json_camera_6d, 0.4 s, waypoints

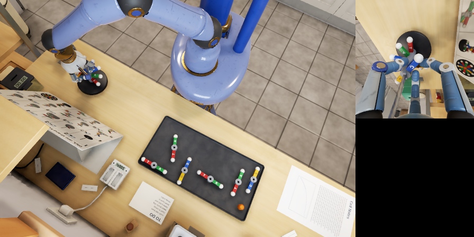R -402 -194 957, -5 20 98, -97 23 -10, 26, tips 0 -24 146, 16 11 144, -16 11 145. Base. Camera 961, 6 -38 -92
{"arm": {"position": [-0.402, -0.194, 0.957], "rotation": [0.249, 0.951, -0.182, -0.967, 0.235, -0.099], "gripper": 0.026, "thumb": [0.000, -0.024, 0.146], "index": [0.016, 0.011, 0.144], "middle": [-0.016, 0.011, 0.145]}, "base": [0.000, 0.000, 0.000]}

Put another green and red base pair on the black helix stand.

{"arm": {"position": [-0.398, -0.196, 0.927], "rotation": [0.249, 0.951, -0.182, -0.967, 0.235, -0.099], "gripper": 0.031, "thumb": [0.000, -0.024, 0.147], "index": [0.021, 0.013, 0.147], "middle": [-0.021, 0.012, 0.147]}, "base": [0.000, 0.000, 0.000]}
